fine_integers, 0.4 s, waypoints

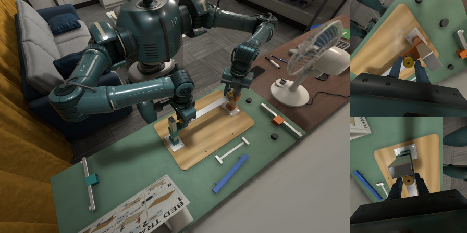R 413 -99 155, 0 0 -100, -100 2 0, 34. L 417 158 156, -1 0 -100, 81 59 -1, 34. Base. Camera 692 -286 697, -48 27 -83, 54 84 -4
41340,-9916,15483,-21942,22458,8,3370,41674,15819,15597,-14201,-27986,93,3372,0,0,0

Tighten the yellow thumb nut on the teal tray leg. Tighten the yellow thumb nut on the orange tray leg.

41343,-9932,15557,-22020,22334,89,3964,41506,15927,15797,-14207,-27985,121,3371,-2,29,3
